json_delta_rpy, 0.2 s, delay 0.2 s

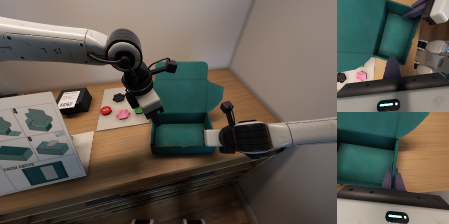R 417 -169 30, 49 2 -87, 3 -100 0, 9. L 418 40 133, 7 -17 -98, -89 -45 1, 0. Base. Head 0 49. Camera 148 0 496, 66 0 -75, 0 -100 0

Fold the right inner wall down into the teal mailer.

{"right": {"grip": 0.05}, "left": {"position": {"x": 5.8, "y": -15.3, "z": 0.5}, "rotation": {"roll": -2.2, "pitch": 5.8, "yaw": 16.8}}}
